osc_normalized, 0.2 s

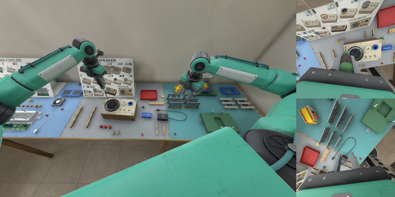R 424 -373 188, 0 0 -100, -94 -34 0, 30. L 665 80 222, 2 0 -100, -70 -72 -1, 29. Base. Head -20 49. Camera 128 -28 613, 62 -23 -75, -34 -94 0

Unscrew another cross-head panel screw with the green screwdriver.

[0.000, 0.000, 0.000, 0.000, 0.000, 0.000, 0.46, 0.005, 0.007, 0.001, 0.004, -0.005, 0.692, 1.00, 0.000, 0.000, 0.000, 0.000, 0.000]
